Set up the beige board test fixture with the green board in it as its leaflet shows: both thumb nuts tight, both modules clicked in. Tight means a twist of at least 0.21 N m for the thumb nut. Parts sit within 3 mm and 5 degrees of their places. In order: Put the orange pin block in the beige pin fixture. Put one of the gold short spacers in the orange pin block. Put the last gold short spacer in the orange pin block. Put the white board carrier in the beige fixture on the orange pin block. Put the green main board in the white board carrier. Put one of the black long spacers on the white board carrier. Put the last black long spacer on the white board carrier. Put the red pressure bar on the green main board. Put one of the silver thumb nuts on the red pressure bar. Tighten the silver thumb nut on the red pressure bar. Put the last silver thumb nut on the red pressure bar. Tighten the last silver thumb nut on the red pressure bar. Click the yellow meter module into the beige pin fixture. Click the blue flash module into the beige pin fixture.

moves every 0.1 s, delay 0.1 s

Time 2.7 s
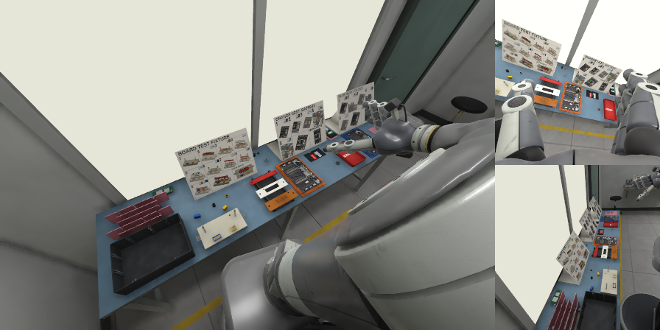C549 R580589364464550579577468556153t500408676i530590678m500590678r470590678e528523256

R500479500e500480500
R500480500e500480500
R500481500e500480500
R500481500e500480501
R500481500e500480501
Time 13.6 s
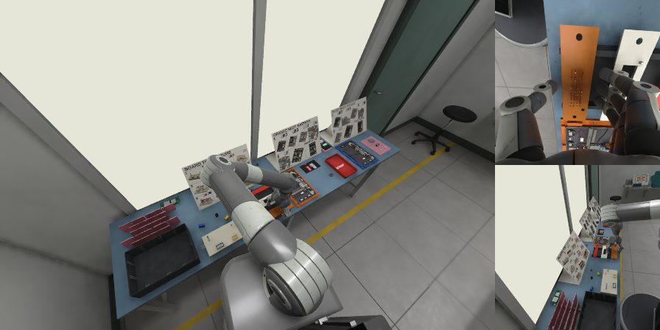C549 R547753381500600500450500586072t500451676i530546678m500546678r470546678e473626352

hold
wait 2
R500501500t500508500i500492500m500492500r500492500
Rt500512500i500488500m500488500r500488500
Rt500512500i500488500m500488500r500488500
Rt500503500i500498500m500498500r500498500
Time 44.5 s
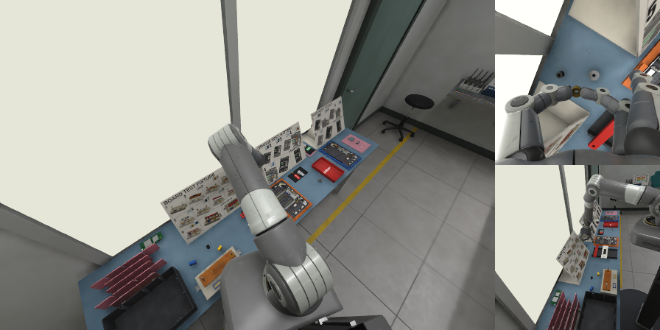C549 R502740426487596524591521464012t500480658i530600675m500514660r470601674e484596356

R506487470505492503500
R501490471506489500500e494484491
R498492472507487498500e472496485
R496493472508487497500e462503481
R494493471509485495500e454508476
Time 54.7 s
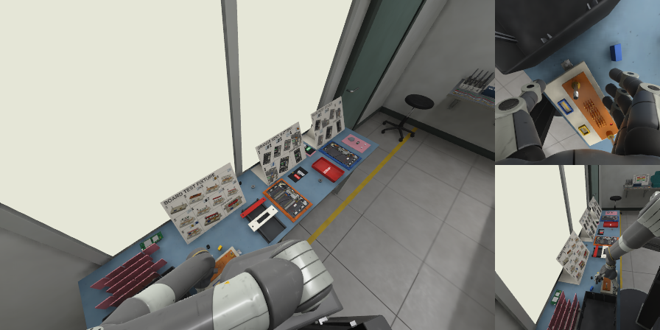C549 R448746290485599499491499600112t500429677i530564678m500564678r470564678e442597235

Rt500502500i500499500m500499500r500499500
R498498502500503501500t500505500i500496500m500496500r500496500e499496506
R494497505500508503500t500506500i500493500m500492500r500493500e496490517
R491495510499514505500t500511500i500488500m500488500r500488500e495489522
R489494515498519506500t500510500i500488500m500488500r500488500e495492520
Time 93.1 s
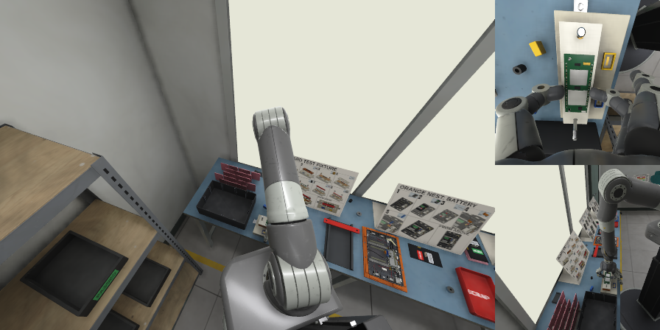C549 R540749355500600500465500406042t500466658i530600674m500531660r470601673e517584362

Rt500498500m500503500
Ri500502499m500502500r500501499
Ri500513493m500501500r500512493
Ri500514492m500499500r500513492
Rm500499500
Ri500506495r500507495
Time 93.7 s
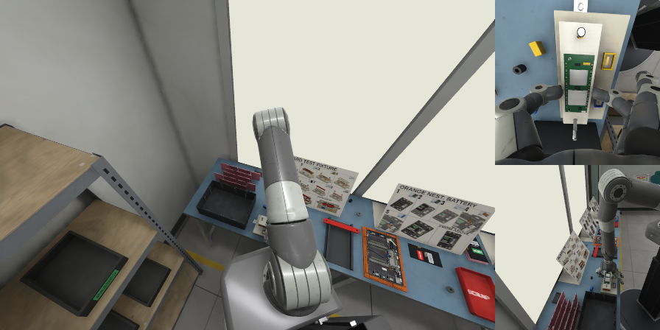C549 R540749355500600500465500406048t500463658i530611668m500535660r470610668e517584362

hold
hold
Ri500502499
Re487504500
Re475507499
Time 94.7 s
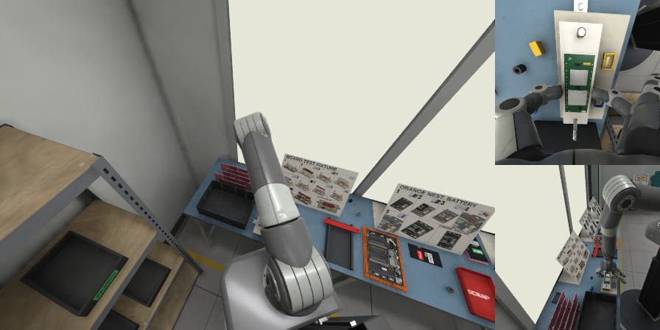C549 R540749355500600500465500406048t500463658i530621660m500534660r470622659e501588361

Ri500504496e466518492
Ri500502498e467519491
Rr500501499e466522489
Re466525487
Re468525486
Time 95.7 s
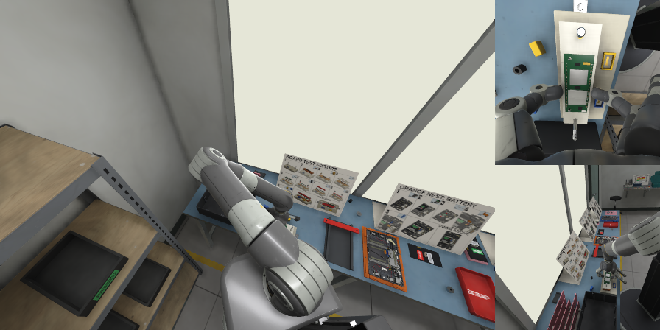C549 R540749355500600499465499406048t500463658i530624657m500534660r470624657e466614347

hold
hold
R500501500
hold
R500499500
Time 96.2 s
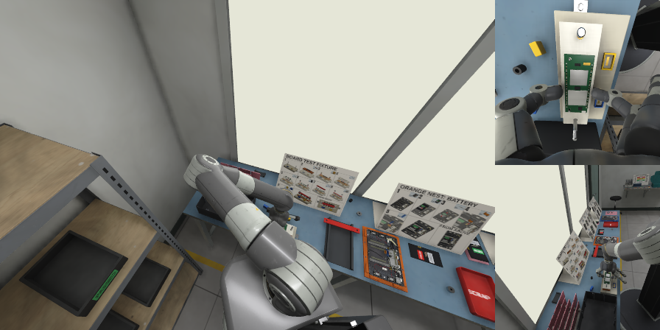C549 R540748355500600500465500406048t500463658i530624657m500534660r470624657e463617344

R500494500t500501500
R500491500501499500500e498495498
R500494500e498498498
hold
hold
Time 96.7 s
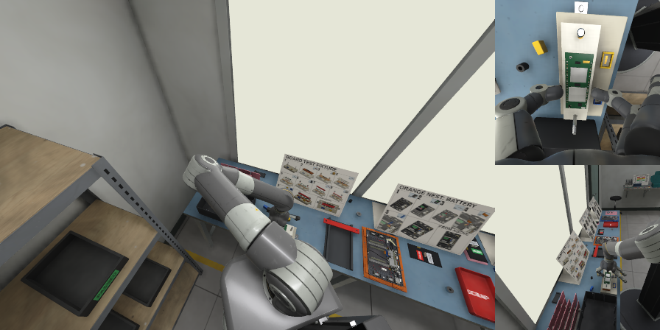C549 R540747355500600501466501406047t500464658i530624657m500534660r470624657e463617344

hold
Rt500499500m500501500
Rt500492508m500508508
Rt500474518m500526517
Rt500457518m500538517
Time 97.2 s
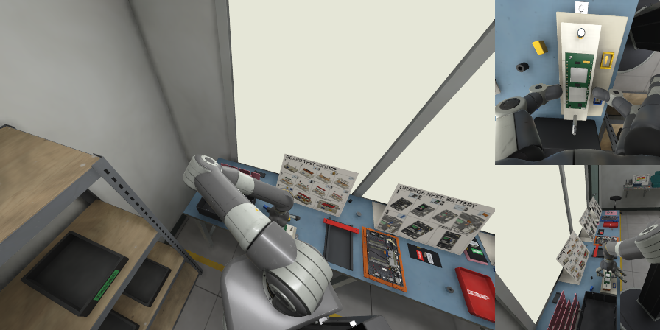C549 R540747355500600501466501406057t500459663i530624657m500540666r470624657e463617344

Rt500459510m500540509
Rt500468501
Rm500517499
Rt500492498m500508499
hold
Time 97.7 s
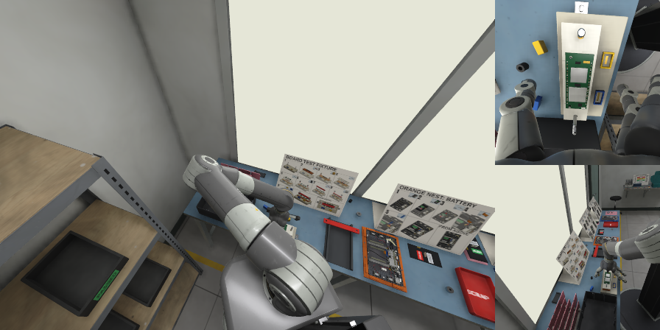C549 R540747355500600501466501406153t500409676i530624657m500589678r470624657e463617344

R500498500500499500500t500504500m500494500
R501493502502494501500t500510500m500491500
R502487505504489501500t500503501i500498502m500495502r500498502
R504480508507483501500t500501499i500501500m500499499r500501500
R506475510508478500500t500508499m500491499
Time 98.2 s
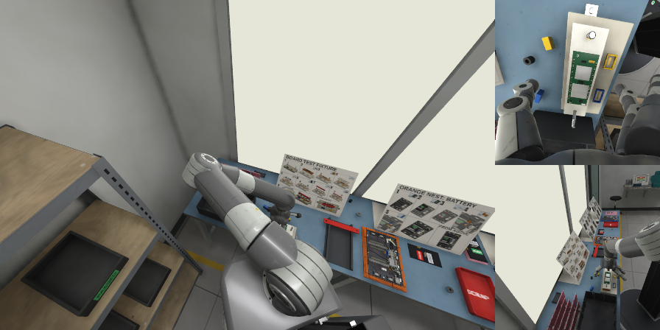C549 R540743357499600505478505402147t500414677i530624658m500584679r470624657e463615344

R507471511509475497500t500510499e496490494
R508472512508474495500t500510499m500489499
R508478512507472493500t500507500m500488500
R508486512505471493500t500506500m500487500
R508493512504470492500t500506500m500487500
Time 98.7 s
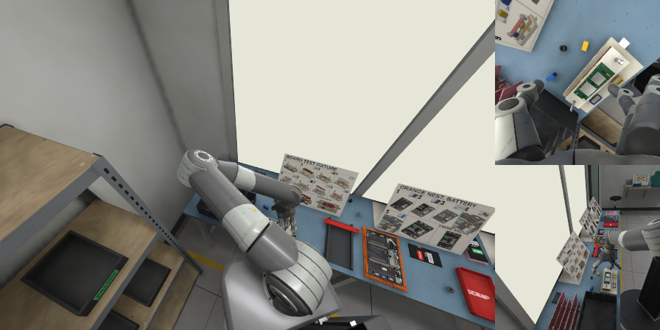C549 R545728364501598519530518406118t500426676i530624658m500567678r470625656e461609341

R507498512504470492500t500507499m500488500e497515498
R507502511504471493500t500508499m500487500e497519500
R507504511504471493500t500509500m500488500e501521502
R507506512505471493500t500509500m500488500
R507508512507471493500t500510500m500488500
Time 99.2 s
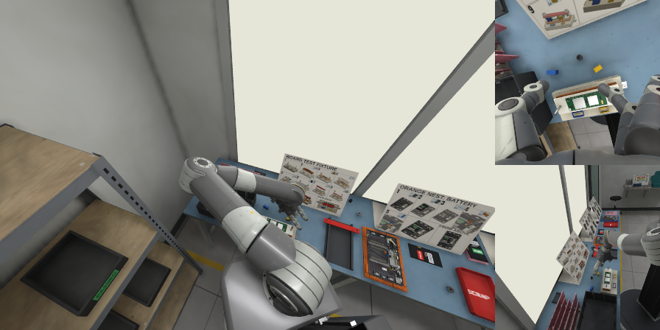C549 R549728370501596527579516441088t500437676i530624658m500547678r470625656e460617341

R507510512508472492500t500510500m500488500e504532501
R507512513509474492500t500510500m500488500e503536499
R507514514510475492500t500511500m500489500e504538498
R508517513511477492500t500512500m500495500
R507520512511479492500t500512500m500496500
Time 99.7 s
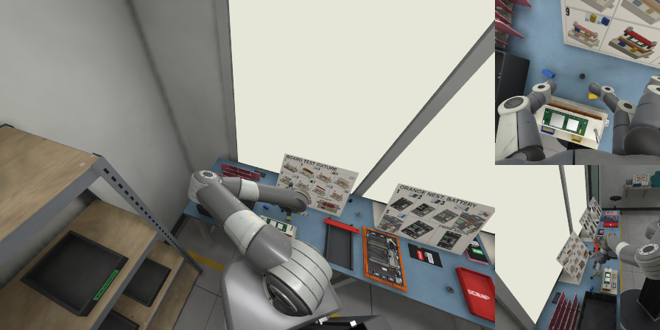C549 R553735378498591542599507491056t500451676i530624658m500530678r470625656e462634341

R506522511510483493500t500512500
R504521507507489496500t500512500
R502518503504495498500t500501500m500499500
R501510501502498499500t500502499i500499501m500494499r500496503
Rt500505500i500501499m500500501r500499500
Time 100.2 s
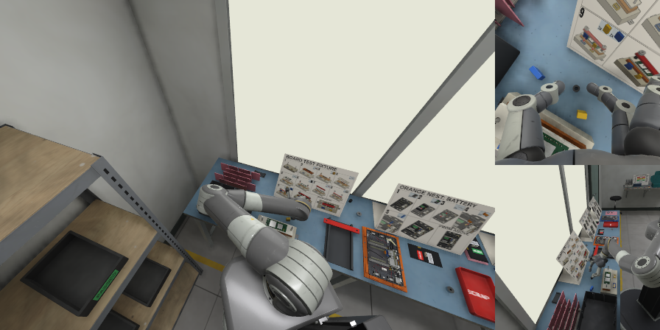C549 R555745383495585552599497515040t500464676i530624658m500527678r470625657e466652339

Rt500505500m500501500
Rt500505500
Rt500501500i500501499m500499499r500501500
Rt500502500i500502498m500501500
hold
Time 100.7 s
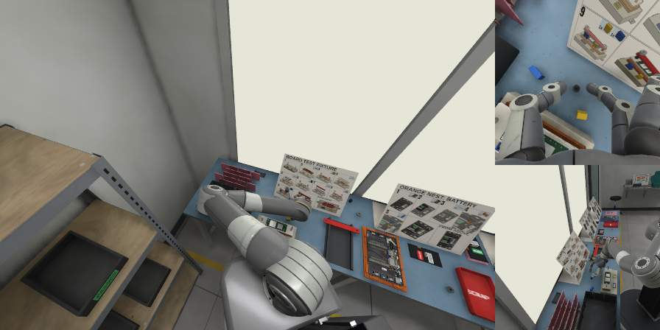C549 R555745383495585553599497515035t500469676i530623659m500526678r470625656e466652339

Rr500499500
R500503500
R500512499r500501499
R500520499501501500500e503512496
R501520499
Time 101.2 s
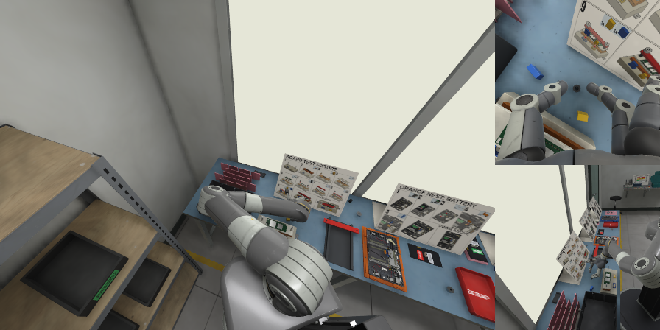C549 R555749383495585553599497515034t500470676i530623659m500527678r470625656e467653339

R500517499
R500515499e505502503
R499513500e505498506
R500507500e503498504
Re501500501
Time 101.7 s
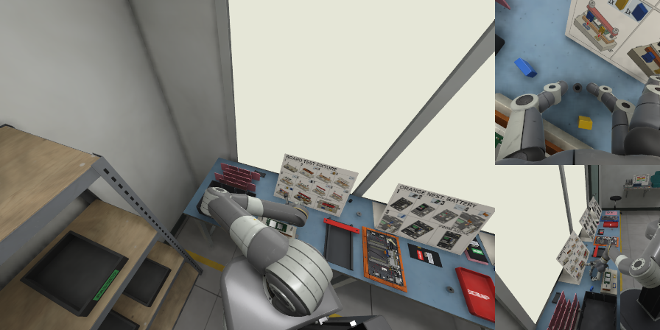C549 R555758382495584553599497514034t500470676i530623659m500527678r470625657e469657339

hold
hold
hold
Rt500505500i500502498m500496500
R500501499
Rt500505500m500496500
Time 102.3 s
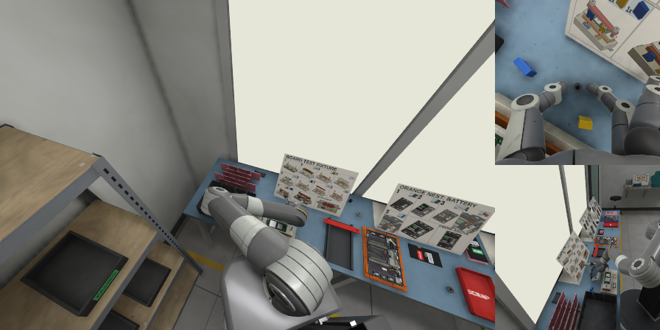C549 R555758382495584553599497514031t500472676i530623659m500526678r470625657e469657339

Rt500505500m500496500
Rt500505500m500496500
Rt500505500m500496500
Rt500505500m500496500
Rt500504500m500496500
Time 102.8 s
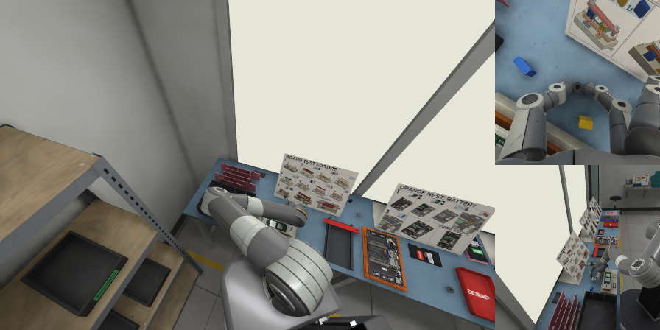C549 R555758382495584553599497514017t500479676i530622659m500520678r470625657e469657339

Rt500504500m500496500
Rt500505498i500502498m500492497r500499501
Rt500516493i500499501m500475488r500494505
Rt500526487i500495504m500461478r500493506
R501498500t500528485i500492506m500458475r500493506
R501489498500499499500t500528485i500491507m500458475r500492506
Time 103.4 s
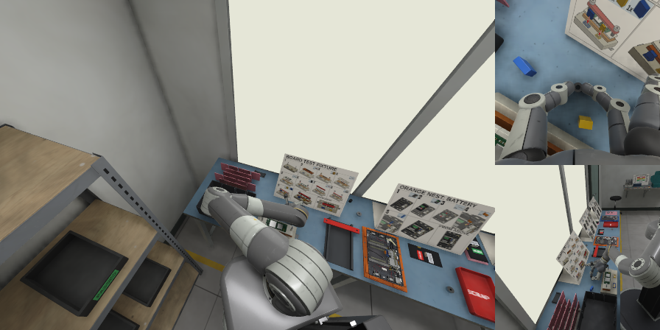C549 R555758382495584553599497514010t500483675i530620661m500516677r470620661e469657339

R501479495499497499500i500492506r500492506
R501472485498493498500i500492505r500492506
R503468475498488496500i500495503r500492505
R505467467498484496500t500527486i500496502r500492505e504499504
R506469462498483498500i500494503r500494504e513500512
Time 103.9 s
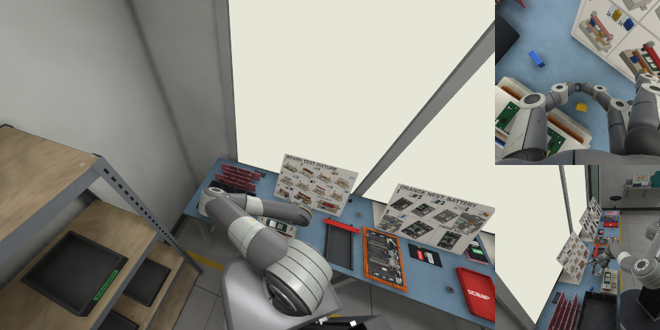C549 R556746375493586551597493524010t500484675i530607671m500516677r470609669e466656337

R508472463499483500500i500494503r500494503e523498521
R508474464500484501500i500494503r500496502e531497526
R507477466500485504500i500494503e538499528
R508480469500487506500i500495502r500497501
R508488475500490506500
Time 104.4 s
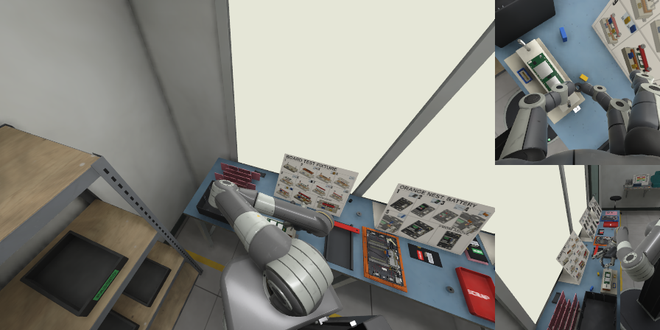C549 R559730355480587546585492552010t500484675i530599675m500516677r470601674e478654348

R506500484500493505500i500497501r500497501e547475531
R503507491500495504500r500496501e534480522
Re517490510
hold
hold
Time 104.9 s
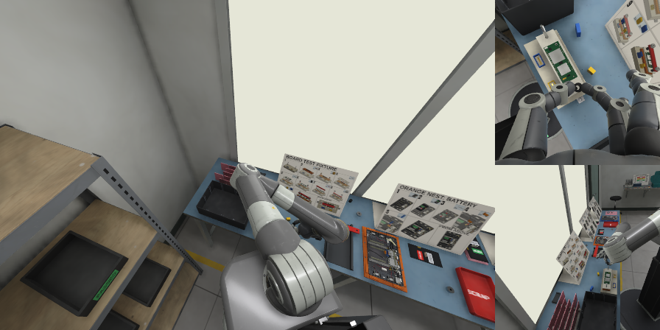C549 R561729347469585544578497562010t500484675i530594676m500516677r470594676e497646360

hold
hold
R500504499
R499508498
R499509498
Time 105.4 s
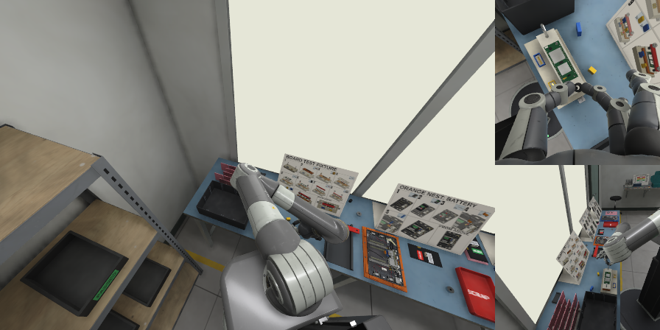C549 R561730347469585543578497562010t500484675i530594676m500516677r470594676e497646360

R499508499
R500507499
R500507500
R500510500
R499514500
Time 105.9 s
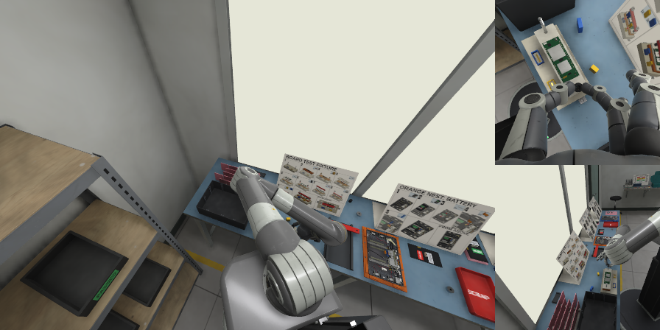C549 R561735346469585543578497562010t500484675i530594676m500516677r470594676e497650359

R500516500
R500516499e495516492
R500513499e495514492
R499509500e497507496
hold
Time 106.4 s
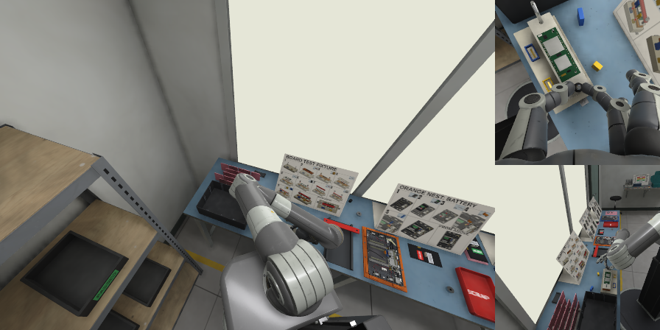C549 R561743346469585543578497562010t500484675i530594676m500516677r470594676e496657356

hold
hold
R500501499t500514494m500477490
Rt500499500m500499500
Rt500498500m500501500
Rt500497500m500502500
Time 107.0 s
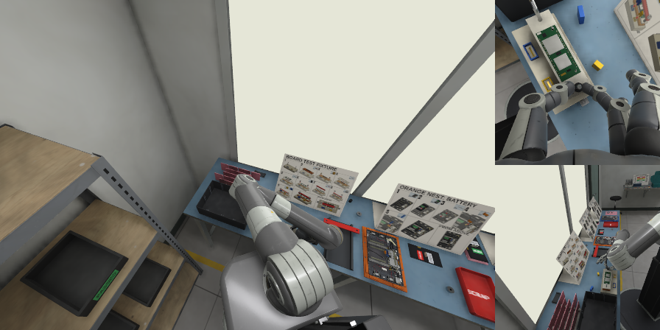C549 R561744346469585543578497562012t500483675i530594676m500517678r470594676e496658355

Rt500497500m500502500
Rt500494500i500509496m500504500r500509496
Ri500517491m500505500r500519490
Rt500495501i500517490r500518490
Ri500516489m500502500r500516490
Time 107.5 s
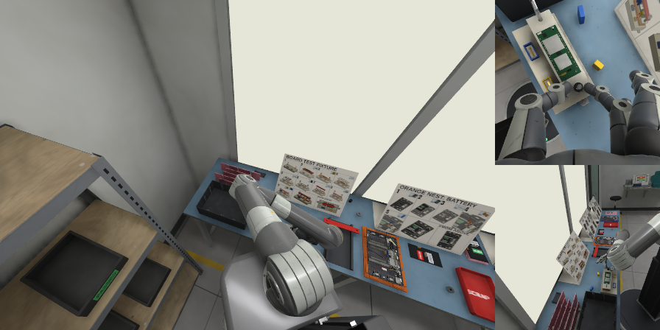C549 R561744346469585543578497562023t500477675i530603672m500523678r470603672e496658355

Ri500514490r500513491
R500498500i500510492r500510492
R502489500500501499500t500499500i500506495
R506478501499502498500i500503497r500503497
R518471502498504496500e502487506
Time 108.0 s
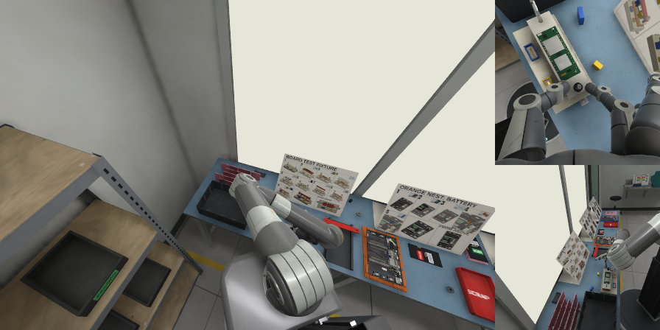C549 R561741346470585543579497562027t500474676i530622659m500524678r470623658e496656356

R530470503497506494500e504495503
R540477505497506491500e504506499
R546485507497506488500t500499500e504518493
R549492509498504486500e504522492
R550496510498501484500e508510498
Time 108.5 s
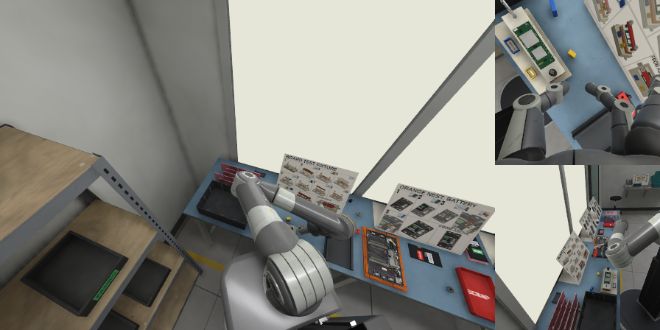C549 R579728348486590541584488554028t500473676i530624657m500524678r470624657e497656357

R550499511499498483500e511499504
R551500513499496482500e512501503
R550502514499495482500e513501503
R550503515500494483500m500501500e516501504
R549505515501494485500e523498506
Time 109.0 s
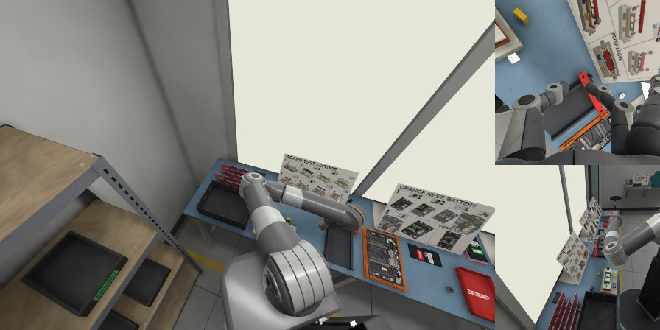C549 R608728355511591539574466558029t500473676i530624657m500524678r470624657e506658358

R550507516502495487500e528497507
R550507518504496490500
R549508518506497493500
R548510519508499498500e549491505
R547510522510502502500e556484504
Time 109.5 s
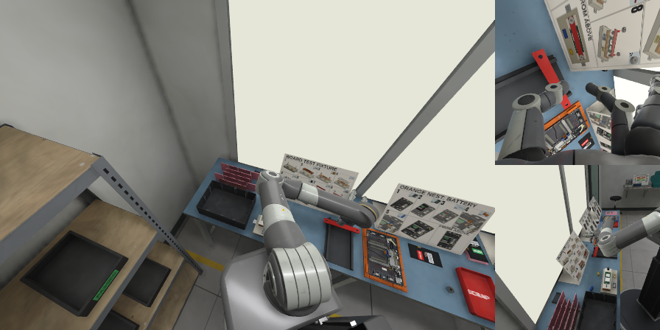C549 R636731365524586545560450562030t500473676i530624657m500525678r470624657e525658361

R546510526512505507500
R542510529512508512500
R536509532511512517500
R529508533509514521500e549489488
R521507533506515523500e541490487
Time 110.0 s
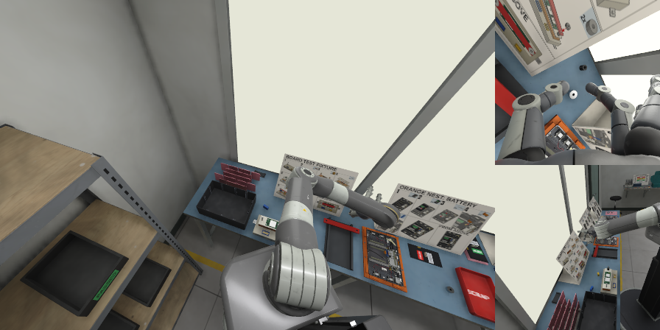C549 R659737380515579559576453544030t500473676i530624657m500525678r470624657e557651360

R515507532504516524500e535491486
R511508530502516522500e531496485
R507512526500514520500e526501484
R504514518500510514500
R501514511500506508500
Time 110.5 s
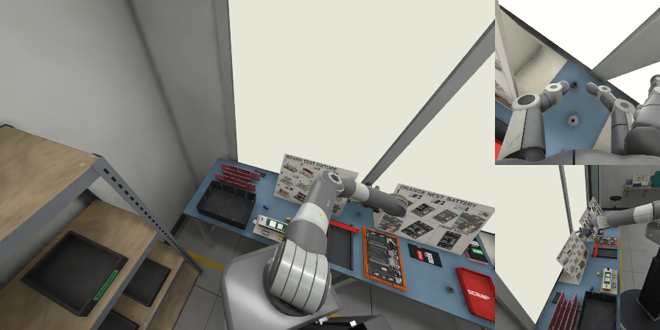C549 R667742396498579561598490517030t500473676i530624657m500525678r470624657e578648351

R499509505500503503500
R499503502
hold
hold
hold
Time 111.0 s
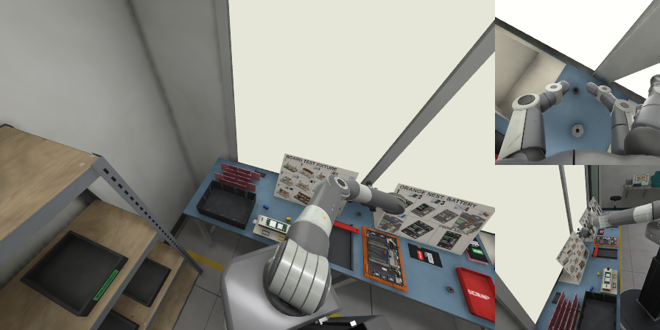C549 R667745399496579561599497511030t500473676i530624657m500525678r470624657e581649348

R500511500e506502495
R500521500500500501500e510503490
R500521499e511505490
R500517499e508503492
R499514500e506502494
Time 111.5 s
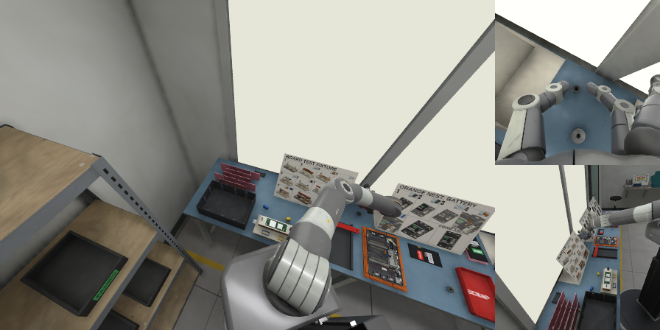C549 R667754399495579562599498511030t500473676i530624657m500525678r470624657e584651345

R500512499e505502494
R500507500
R500502500
hold
hold
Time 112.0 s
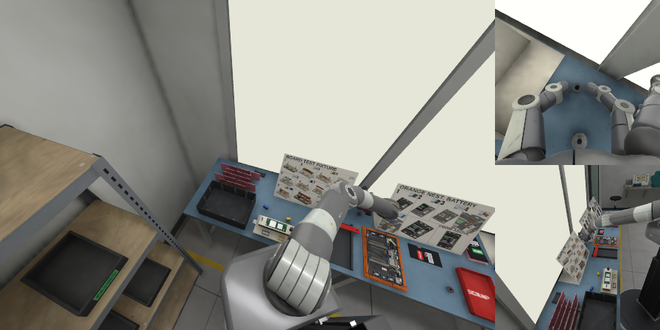C549 R667758399495579561599498511030t500473676i530624657m500525678r470624657e587652342

hold
R500501499t500504500m500496500
Rt500505500
R500501499t500505500m500495500
Rt500505500m500495500
Rt500505500m500495500
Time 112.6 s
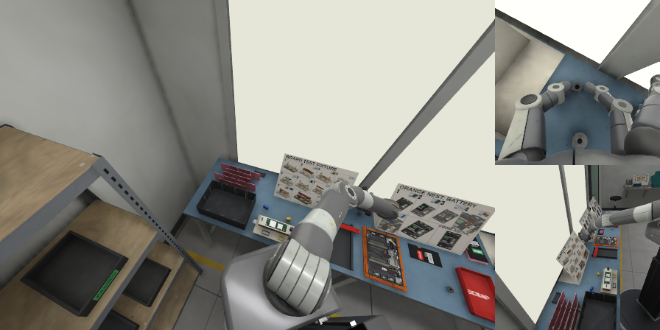C549 R667758399495579561599498511021t500477676i530624657m500521678r470624657e587652342

Rt500505500m500495500
Rt500505500m500495500
Rt500510496i500497503m500484494r500497503
Rt500520490i500494505m500468483r500493506
Rt500528485i500493506m500458474r500493506
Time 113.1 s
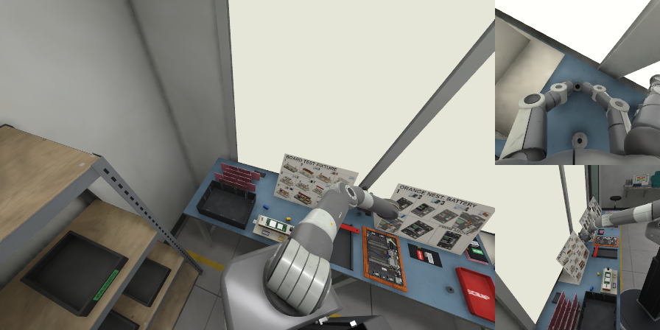C549 R667758399495579561599498511012t500482676i530623658m500516678r470623658e587652342

Ri500492506r500492506
Rt500529485i500492506m500457474r500492506
R499498499i500492506r500492506
R499489495500499501500i500492505r500492505
R497480490500496502500i500492505r500492505
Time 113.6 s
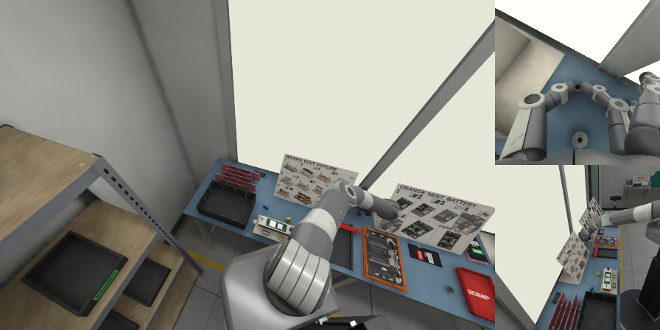C549 R667757398495579561599498511010t500483675i530611668m500516677r470611668e587652342

R493478477500491503500i500492505r500492505
R488478466500487504500i500492505r500492505
R482481459500486502500i500492504
R476484460499486499500e491489511
R470487466497489495500e477488521
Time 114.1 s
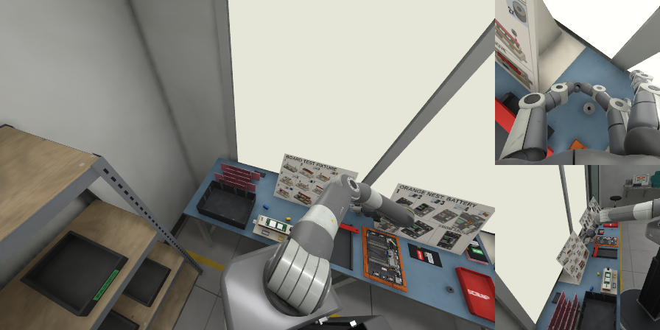C549 R660746382482578559596500530010t500483675i530598675m500516677r470600675e587644346

R468488472496492491500i500497501e467484527
R465489476496494489500e460485528
R463489479495494487500e451487528
R460489482494494485500
R454489484494494484500
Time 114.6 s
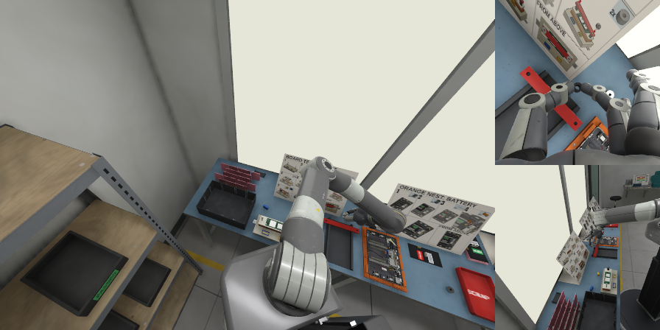C549 R642739367493585552589482542010t500483675i530595676m500516677r470599675e567636360

R450489485494493485500e430493519
R448490487493492486500
R448491490494490488500
R447491493495489492500
R448492495496488495500e443493498
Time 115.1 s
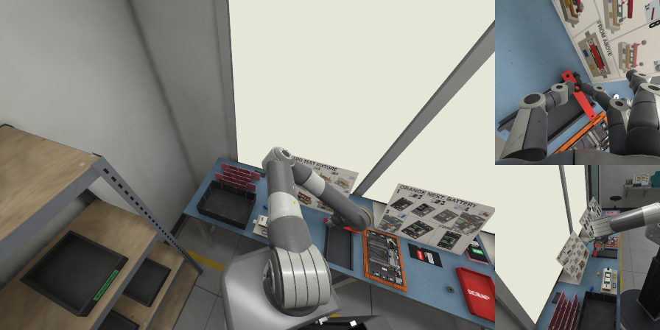C549 R615733360510590543574464557010t500483675i530595676m500516677r470599675e529632369

R448493498497487497500e449492495
R448493500497487499500e456490492
R449493500498488502500
R449494500498488505500
R449495502499489507500
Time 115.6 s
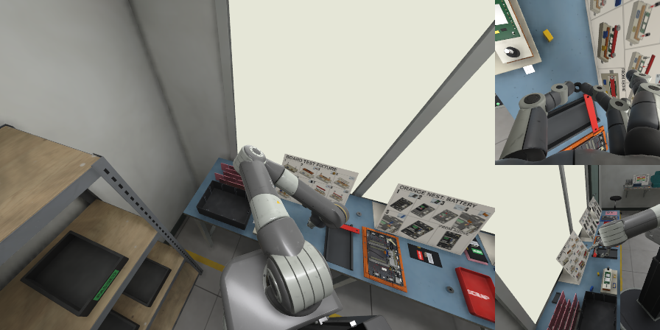C549 R586729359504591540557465574010t500483675i530595676m500516677r470599675e501627365

R448495503499491509500
R448495503500492510500
R449496503500493512500e488479495
R449497503499495514500e492482495
R450497503499496515500
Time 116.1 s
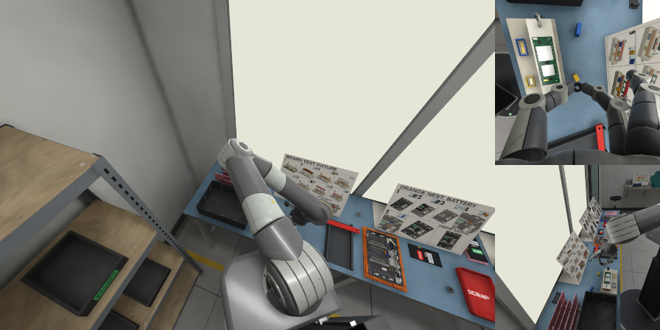C549 R557726360482590539550475583010t500483675i530595676m500516677r470599675e489615361

R449498503499497516500
R450499504499498517500
R453502504499499516500
R460505504498500515500
R471508502498500511500e504505502
